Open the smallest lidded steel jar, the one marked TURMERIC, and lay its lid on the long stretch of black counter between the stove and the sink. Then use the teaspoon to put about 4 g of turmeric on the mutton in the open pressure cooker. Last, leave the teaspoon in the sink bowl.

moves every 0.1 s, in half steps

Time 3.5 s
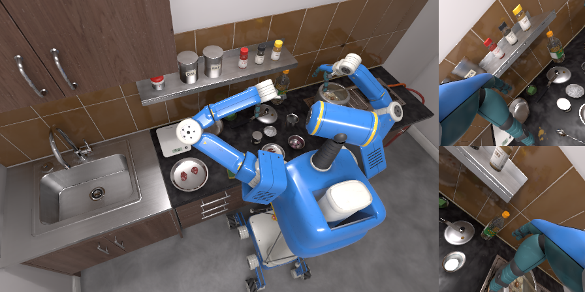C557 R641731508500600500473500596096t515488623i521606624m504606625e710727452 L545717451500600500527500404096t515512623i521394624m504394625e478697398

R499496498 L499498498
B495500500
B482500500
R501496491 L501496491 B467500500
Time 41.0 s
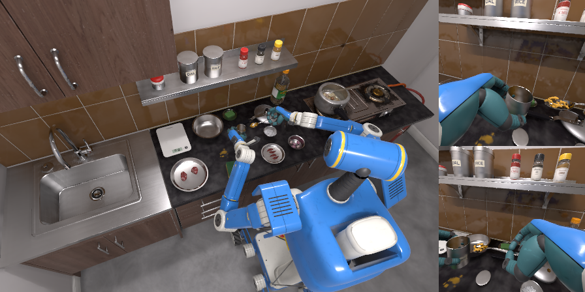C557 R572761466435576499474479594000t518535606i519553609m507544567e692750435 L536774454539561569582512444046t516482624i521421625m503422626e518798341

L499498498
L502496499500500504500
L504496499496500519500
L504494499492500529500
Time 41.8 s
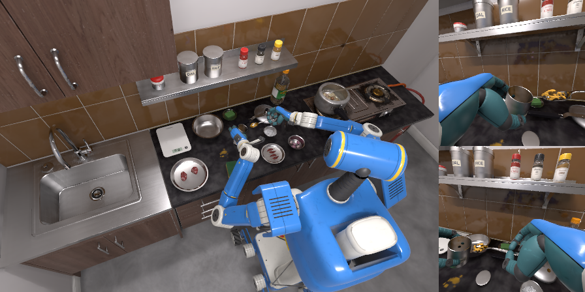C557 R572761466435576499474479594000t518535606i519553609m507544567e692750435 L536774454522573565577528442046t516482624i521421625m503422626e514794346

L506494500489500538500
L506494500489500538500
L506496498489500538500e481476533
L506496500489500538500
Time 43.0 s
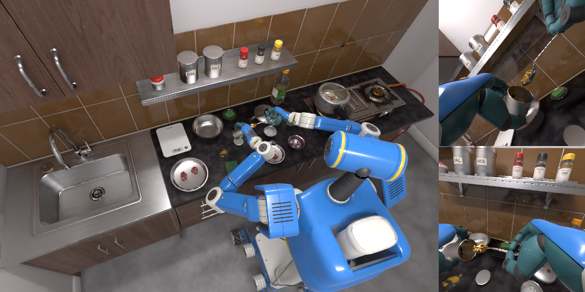C557 R570763465437578500473479594000t518535606i519553609m507544567e689750436 L537774454466580549545560433046t516482624i521421625m503422626e507784362

R468510489505500490500 L499496498498500505500
R468510489505500490500 L501498497499500503500
R468508489505500490500 L503498497499502503500
R472510487501500491500 L503498497500502504500
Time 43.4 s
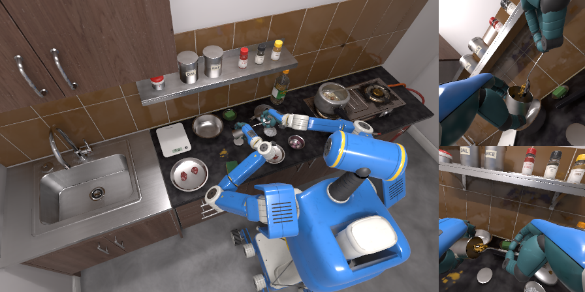C557 R564765464443582502471479593000t518535606i519553609m507544567e681749439 L537774454463580548543560432046t516482624i521421625m503422626e507783363

R474510489 L501496497500500504500
R477512490501500497500 L502496499500500504500
R477510490 L502496499500500504500
R475510490501500497500 L502496499498500505500
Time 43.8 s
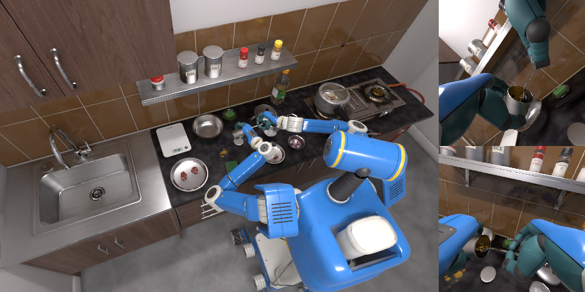C557 R559768462445584502471479593000t518535606i519553609m507544567e675750439 L537774454461579548540561432046t516482624i521421625m503422626e507783364

R475508490 L501496497498500505500
R475508490501500497500 L501498497500500504500
R477508492 L501498497498500507500
R487510494499500509500 L504498499496500517500
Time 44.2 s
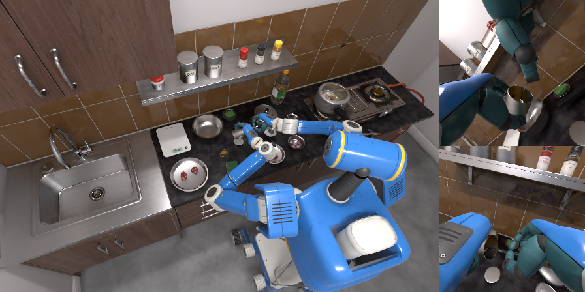C557 R554770460447585502470479593000t518535606i519553609m507544567e669751440 L537774454458578547538562431046t516482624i521421625m503422626e507782364

R499510496496500517500 L506498500493500526500
R506510500493500522500 L506498500491500531500
R506510500494500524500 L508498499491500533500
R504510499494500524500 L506498500491500533500
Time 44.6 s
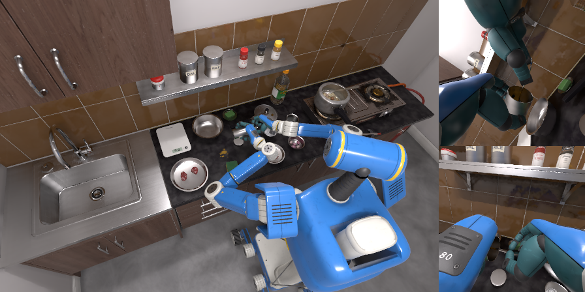C557 R553773460436577499473479594000t518535606i519553609m507544567e673757437 L537774454443570542526564428046t516482624i521421625m503422626e506780368

R503510497493500522500 L506500500491500533500e496482523
R504510499493500522500 L504500499489500532500
R502510499495500521500 L504500499490500530500
L504498499495500519500
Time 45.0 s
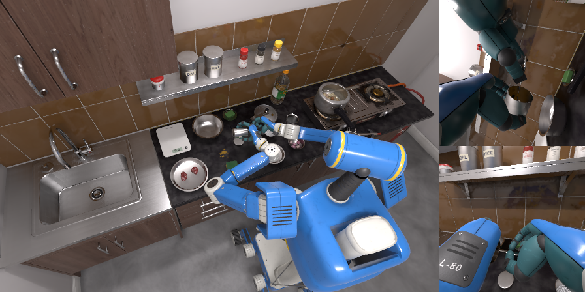C557 R553775460426567496476479595000t518535606i519553609m507544567e677765433 L537774454429559538511563423046t516482624i521421625m503422626e506777371

hold
hold
R501496497 L501498497501500497500
R508494499 L499496498502500489500
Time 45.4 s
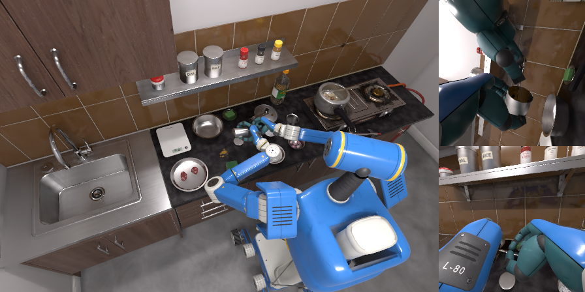C557 R553775460424565496477479595000t518535606i519553609m507544567e677766432 L537774454427557538509563423046t516482624i521421625m503422626e506777372

R513492501501500497500 L499494496505500481500
R515490501500500496500 L499494496508500476500
R513488501500500496500 L499494496508500476500
R513486501502500495500 L499494496508500476500
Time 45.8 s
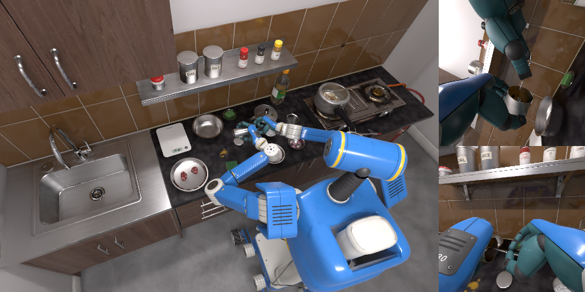C557 R555774461426567496476479595000t518535606i519553609m507544567e679764433 L537774454436565540519564426046t516482624i521421625m503422626e506779370

R516484502502500495500 L497494497508500476500e498506490
R526482505502500493500 L497496497508500476500
R536478510502500493500 L497494497508500476500
R540472508502500493500 L499494496508500476500
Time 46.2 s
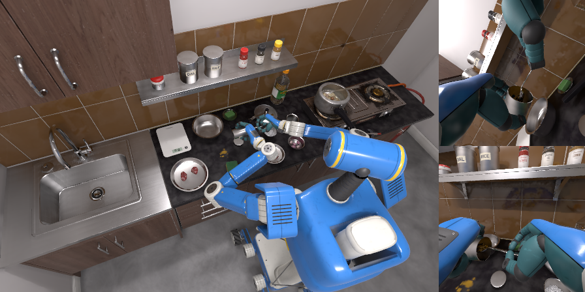C557 R560771462429570497475479595000t518535606i519553609m507544567e683759434 L537774454448573544530564429046t516482624i521421625m503422626e506780367

R542468509502500495500 L499496496508500476500
R540464508502500495500 L499496496508500476500
R533466507502500493500 L497494497508500476500
R519476504
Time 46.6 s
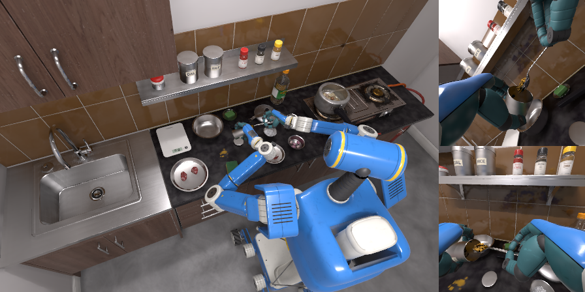C557 R568765464432573498475479594000t518535606i519553609m507544567e689753435 L537774454461579547541561432046t516482624i521421625m503422626e507783364

hold
R502496499
hold
hold
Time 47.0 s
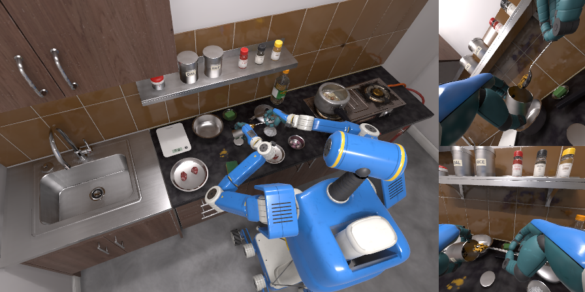C557 R568764465433574498474479594000t518535606i519553609m507544567e690751435 L537774454463579548542561432046t516482624i521421625m503422626e507783363

hold
R523490504500508500500
R550484513500516500500
R580474523500526500500
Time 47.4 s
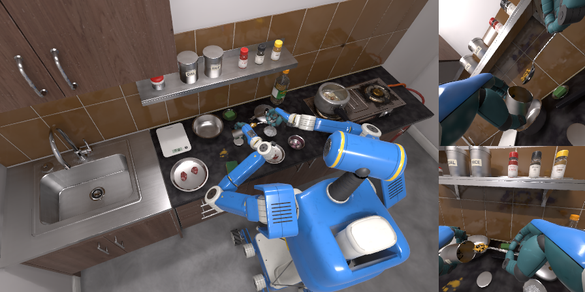C557 R573763466433574502479479595000t518535606i519553609m507544567e693750434 L537774454463579548542561432046t516482624i521421625m503422626e507783363

R596468527501532502500 L504498499499500498500
R606466530501538502500e559488471 L507502502499504492500
R607466532500538500500t501503499 L510508505500510483500
R607468534499538498500i501496497m500501499 L512514508499514475500e495504482
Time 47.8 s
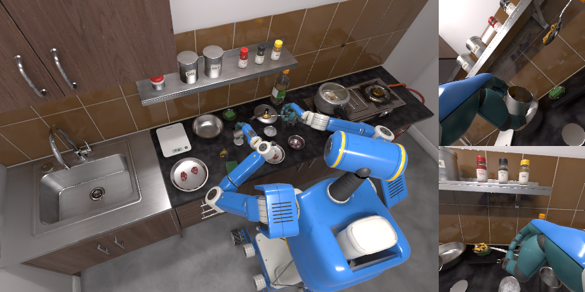C557 R593757473434573518503479598000t518535606i519553609m507544567e705747429 L538775455469582548543558431046t516482624i521421625m503422626e507784362

R607470532499538498500t501504499m500501498 L513518512499518468500
R607474532500540500500t501504498i501495497m500501498 L516520513497518465500
R609478533502540499500t501505498m500500497 L517520515499520464500
R609482533502540499500 L518520514499520464500
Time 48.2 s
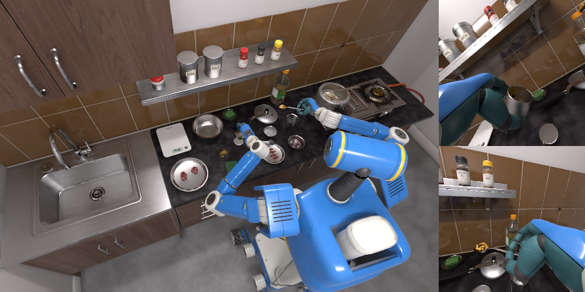C557 R615752481441573534528479594000t518535607i519553608m507545565e716741422 L542779458494587549546546424046t516482624i521421625m503422626e507786358

R607486534500540500500m500500498 L517520515499520464500
R608492536500540500500i501494496 L516522513497518465500
R608496536499540498500i501495497 L516522513497518465500
R608500536499540498500t500503499i500497498 L518524514497520465500
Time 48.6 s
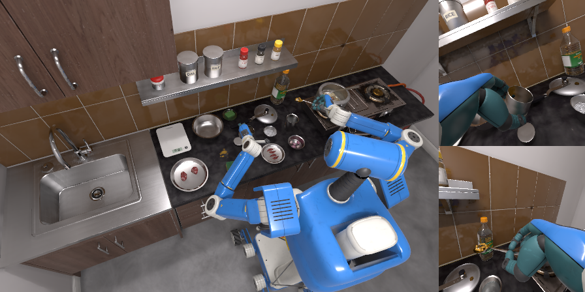C557 R637751489453573549552479582000t518535607i520553608m507545563e724736415 L547784461522586546546533417046t516482624i521421625m503422626e507787354

R607500534500540500500m500500502 L517522515499520464500e492498486
R607502534502540499500m500500503 L515522516500520466500
R607502534502540499500m500499503 L517524515499520464500
R608504536499540498500t501502499m500499502 L517526515497520465500
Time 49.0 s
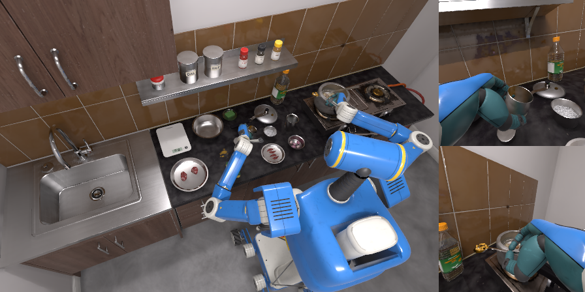C557 R659752496468573560573479565000t518535607i519553608m507544566e728731409 L552789464548578540540522411046t516482624i521421625m503422626e506787351

R608502536499540498500m499500502 L517524515497518465500
R606502536500540500500 L517524517499518464500
R602502536499538498500t500503499 L519530516499518464500
R583502532489532494500 L526548518499516468500
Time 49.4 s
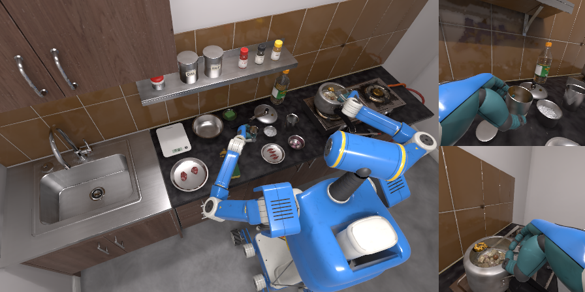C557 R681753504485574566587479544000t519535607i519553608m506544567e730730407 L556794468570564531532511406046t516482624i521421625m503422626e505786352

R559502526479524489500 L533566519499514475500
R527502520469512486500i501496497m500500499 L536574516498508484500
R506502515465504486500t501504498m500500498 L530568510500504494500
R492496514462500485500 L519552504
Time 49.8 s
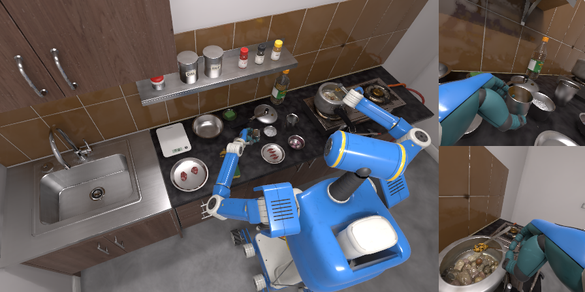C557 R689755509498586551590479538000t518535607i519553608m506544566e725730414 L563808471579555526527506404046t516482624i521421625m503422626e509789355

R490492512462500485500t500504498 L508538499t501472493i500513498m501514497
R488488513462500485500e452476553 L501518497t500490499i500505500m500505500
R489488515462500485500e451460551 L499506496t500501500i500499500m500499500
R490486519464500484500t500503499i500497499e446454549 Lt500503500i500497500m500497500e501500502
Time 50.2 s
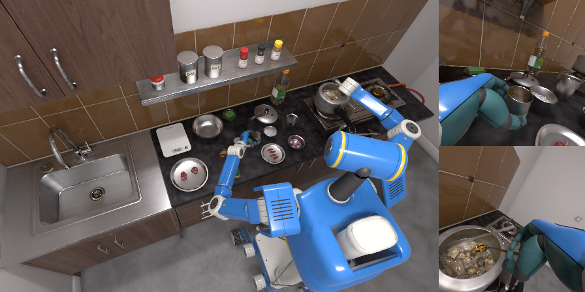C557 R688754511507596527588481544000t518535607i519553608m506544565e716726424 L565813471579555526527507404049t517484625i521420625m503421626e511790355

R490488519462500485500m500500501e441458548 Lt500504500i500495500m500495500e501500504
R489486521462500485500e434460547 Lt499516499i500485500m500486499
R490486523463500487500m500500502e429466544 L497494497t499513499i500489500m500490499
R490488523465500486500e421468545 L479482491t499508500i500497500m501495499
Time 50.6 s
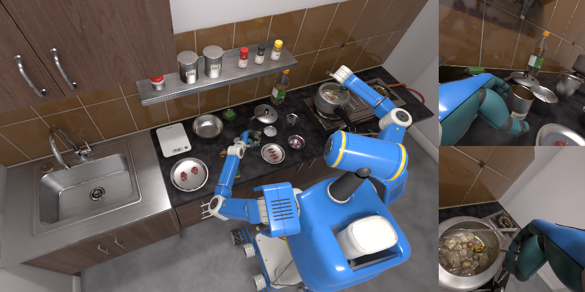C557 R687753515517599501586485548000t518535607i519553609m506544566e704718433 L564813471579555526527506404074t516496624i521407626m503409626e511790355

R489488521466500485500i501497498e420476537 L459470484t499501500
R489486517474500489500e429482532 L437450475501500502500
R493490509482500492500 L425440467498500505500t500499500
R496492501 L429426455495500515500
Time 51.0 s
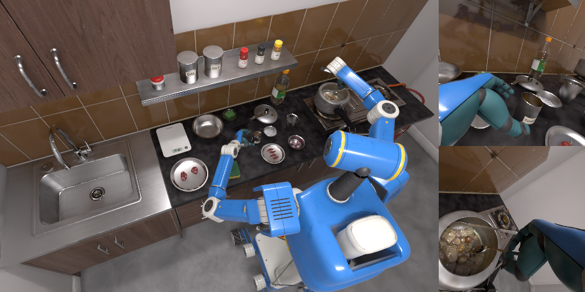C557 R686751518524595481585488551000t518535607i519553609m506544567e690714439 L553805467578557526527506404073t515497624i521410626m504409625e503785350

L442424445490500523500
R501496497 L458424441489498532500
R503498497500500500500 L469428441486498535500
L474430444487498537500
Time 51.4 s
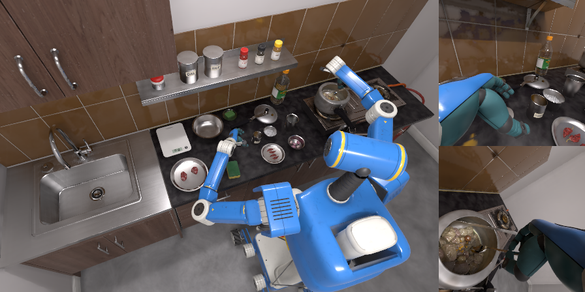C557 R685751518525595480585488551000t518535607i519553609m506544567e689714440 L543792456565573522527505404073t515497624i521410626m504409625e492775344

L474432444487500537500
R499498498 L476434443484500536500
L476432443484500536500
L476434443486500535500
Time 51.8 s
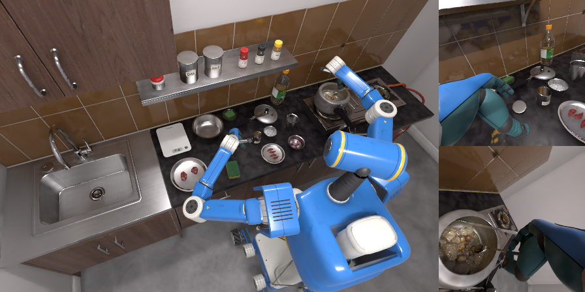C557 R685751518525595480585488551000t518535607i519553609m506544567e689714440 L537780445544588514527502404073t515497624i521410626m504409625e483761343

L477438447487500533500
L483450457489500528500
L488464470493500520500
L494480483495500510500
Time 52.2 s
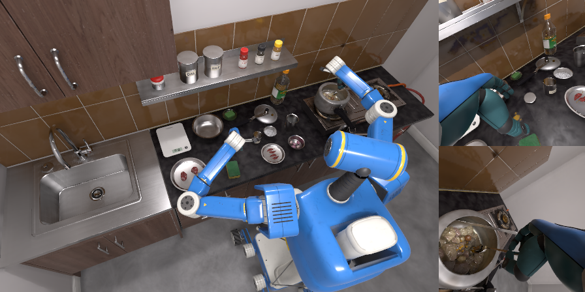C557 R685751518525595480585488551000t518535607i519553609m506544567e689714440 L533770436526596508527501404073t515497624i521410626m504409625e479750344

hold
hold
hold
R501470497501494504500
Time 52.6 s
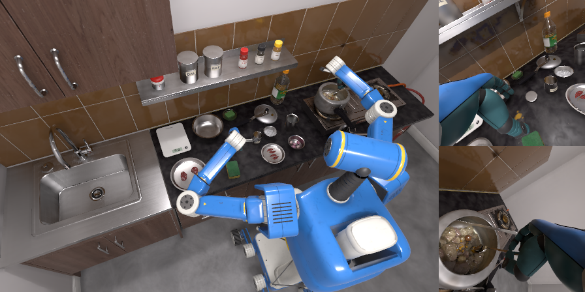C557 R685751518525595480585488551000t518535607i519553609m506544567e689714440 L532770436525597507527500404073t515497624i521410626m504409625e479749344

R498444494502488510500
R476426481505484518500
R448432464506480521500
R421456451505480519500e524474484
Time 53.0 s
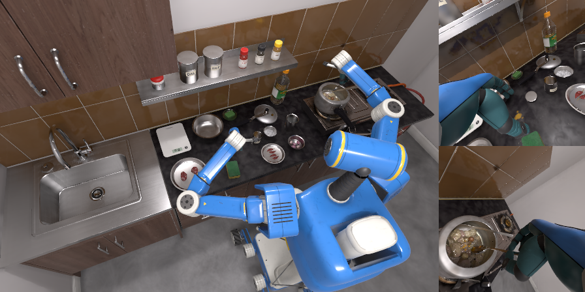C557 R680740516518597485580495559000t518535607i519553609m506544567e694709437 L533770436525597507527500404073t515497624i521410626m504409625e479749344

R404482445502484516500t500503498i500497497e510468488
R394500442501486515500i500496497m500500499e500458489
R394504442501486515500t500504498e495458491 L497498499
R393504440502486516500i501495497m500500498e490472497 L491500493504496494500
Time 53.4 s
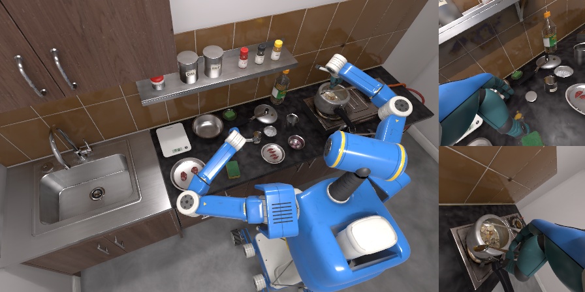C557 R660739505509599489573501568000t518535607i519553608m506544567e696701434 L532770436525597507527500404073t515497624i521410626m504409625e479749344

R395502440502486516500t500505497m500500497e487476499 L482502486508492486500
R395504440502484516500e484482502 L472506478512488476500
R395504440502484516500m500501498e479488506 L467508476514484471500
R395508440502484516500 L465510475516482470500
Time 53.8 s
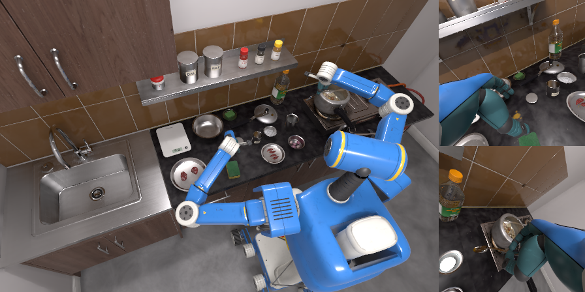C557 R639740494500600491565507575000t518535607i519553608m506544564e693698434 L528771433537591516535502406073t515497624i521410626m504409625e479751332

R396510441502484516500t500504498i501496498 L465510475518482469500
R399516443502484516500t500502499i501497498m500500501 L465510475518484469500
R399520444503484518500m500499502 L465510475516484470500e526534417
R401522444503484518500m500499503 L465510475516482470500e531534426
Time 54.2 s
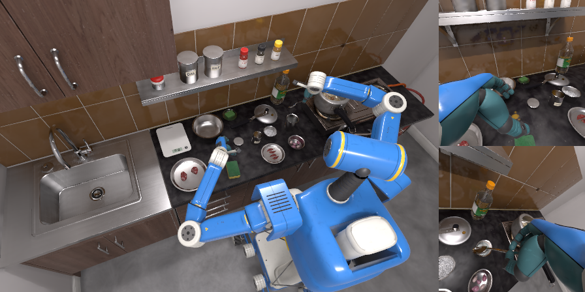C557 R618743483490599493555512582000t518535607i519553608m506545564e688699437 L521773429553579532546505411073t515497624i521410626m504409625e483758314

R401526444503484518500m500499503 L465510475516482470500
R403530443503482518500 L467510474518482468500
R402534446503482520500 L467510474518482468500
R404534447505482519500 L469512475516484470500
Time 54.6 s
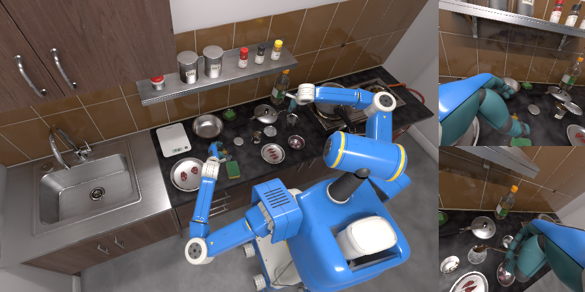C557 R597750472479597493544516589000t518535607i519553608m506544567e680702440 L514774425563561547558503418073t515497624i521410626m504409625e491765301

R404536445505482519500t500503499 L470510477515484473500
R404536445503482518500m500500501 L476508481513488478500
R404536447503482518500 L484504487509492484500
R404536447503482520500
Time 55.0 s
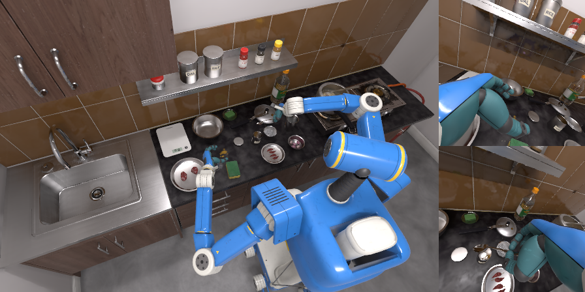C557 R577757462468594492530518594000t518535607i519553608m506544567e669708444 L509776422568546557565500424073t515497624i521410626m504409625e498770293

R404536447503482520500 L501498497501498497500
R404536447503482520500
R404536447505482519500t500503498
R409534447505482518500t500504498m500500499
